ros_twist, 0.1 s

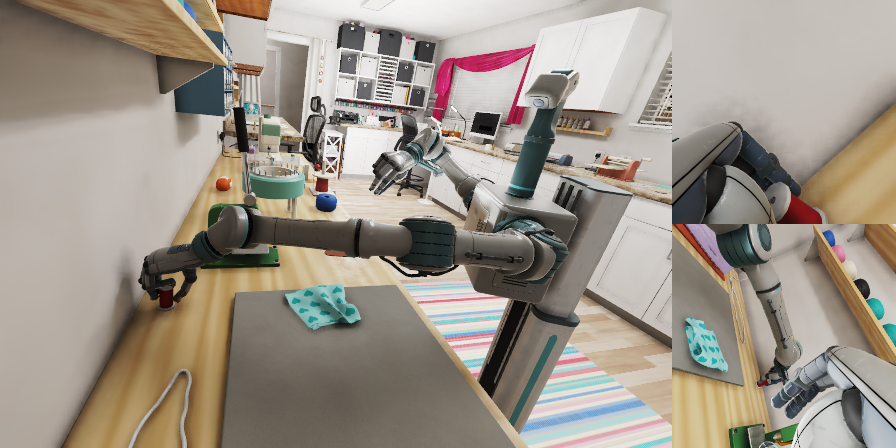R 417 26 219, 54 17 -82, 26 90 35, 30, tips 15 25 122, 24 70 123, 6 70 123, -8 31 79, -18 32 70. L 803 406 38, 27 11 -96, -90 -34 -29, 25, tips 15 -16 122, 23 -55 121, 6 -55 123, -8 -29 72, -16 -30 63. Camera 402 848 431, 13 -92 -37, -98 -19 11

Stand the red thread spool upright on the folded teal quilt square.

right_twist: {linear: {x: 0.000, y: 0.000, z: 0.000}, angular: {x: 0.00, y: 0.00, z: 0.00}}
right_gripper: {position: 0.030}
right_thumb: {thumb_x: 0.000, thumb_y: 0.000, thumb_z: 0.000}
right_index: {index_x: 0.000, index_y: 0.000, index_z: 0.000}
right_middle: {middle_x: 0.000, middle_y: 0.000, middle_z: 0.000}
right_ring: {ring_x: 0.000, ring_y: 0.000, ring_z: 0.000}
right_little: {little_x: 0.000, little_y: 0.000, little_z: 0.000}
left_twist: {linear: {x: -0.031, y: -0.005, z: 0.110}, angular: {x: 0.00, y: 0.00, z: 0.00}}
left_gripper: {position: 0.010}
left_thumb: {thumb_x: 0.000, thumb_y: 0.000, thumb_z: 0.000}
left_index: {index_x: 0.000, index_y: 0.000, index_z: 0.000}
left_middle: {middle_x: 0.000, middle_y: 0.000, middle_z: 0.000}
left_ring: {ring_x: 0.000, ring_y: 0.000, ring_z: 0.000}
left_little: {little_x: 0.000, little_y: 0.000, little_z: 0.000}
